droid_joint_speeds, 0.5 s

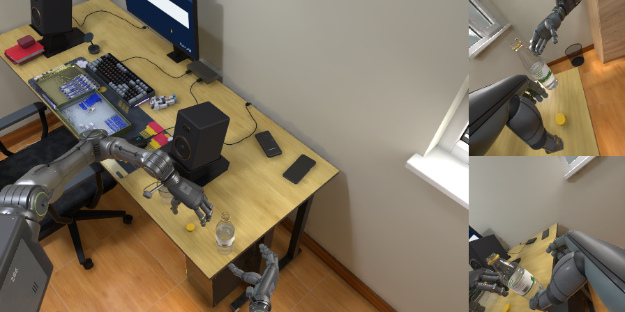R joints 69 -10 25 79 -63 -6, 726 263 117, -55 76 -34, 81 59 0, 102, tips 18 -5 148, 25 115 149, 5 116 149, -15 117 145, -34 117 126. L joints 8 65 126 63 -75 17, 516 435 77, 0 0 -100, -94 34 -1, 95, tips 18 0 148, 25 -112 149, 5 -111 149, -15 -112 145, -32 -109 129. Torso joints 594. Camera 670 -416 1415, 0 65 -76, 100 4 3

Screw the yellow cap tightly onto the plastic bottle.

[0.00, 0.00, 0.00, 0.00, 0.00, 0.00, 0.10, 0.000, 0.000, 0.000, 0.000, 0.000, 0.000, 0.000, 0.000, 0.000, 0.000, 0.000, 0.000, 0.000, 0.000, 0.000, 0.00, 0.00, 0.00, 0.00, 0.00, 0.00, 0.00, 0.000, 0.021, -0.002, 0.005, -0.019, -0.002, 0.004, -0.023, 0.000, 0.006, 0.121, -0.124, 0.015, 0.135, -0.110, 0.000]
